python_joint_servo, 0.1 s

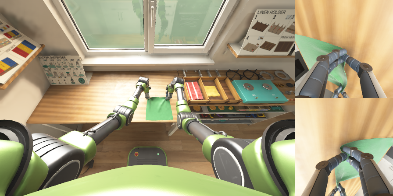R joints 3 28 61 18 -69 166, 624 -199 807, -33 16 -93, -93 -23 29, 0, tips 0 2 143, 12 6 147, -12 3 147. L joints -19 35 49 1 -62 -159, 626 -9 808, -34 -15 -93, 94 -5 -34, 0, tips 0 1 145, 12 -2 147, -12 -5 147. Torso joints 655. Base. Head 0 58. Camera 105 -1 1646, 53 0 -85, 0 -100 0
right.servo_j([0.055, 0.489, 1.056, 0.313, -1.210, 2.901])
right.gripper.move(0.000)
right.move_thumb(0.000, 0.002, 0.143)
right.move_index(0.012, 0.006, 0.147)
right.move_middle(-0.012, 0.003, 0.147)
left.servo_j([-0.336, 0.615, 0.857, 0.023, -1.086, -2.777])
left.gripper.move(0.000)
left.move_thumb(0.000, 0.001, 0.145)
left.move_index(0.012, -0.002, 0.147)
left.move_middle(-0.012, -0.005, 0.147)
torso.move(0.655)
base.move(0.000, 0.000, 0.000)
head.move(-0.001, 1.013)

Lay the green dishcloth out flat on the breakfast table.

right.servo_j([0.055, 0.502, 1.035, 0.313, -1.200, 2.899])
right.move_thumb(0.000, 0.026, 0.126)
right.move_index(0.012, -0.019, 0.133)
right.move_middle(-0.012, -0.020, 0.133)
left.servo_j([-0.333, 0.632, 0.828, 0.024, -1.075, -2.780])
left.move_thumb(0.000, -0.027, 0.125)
left.move_index(0.012, 0.022, 0.133)
left.move_middle(-0.012, 0.019, 0.133)
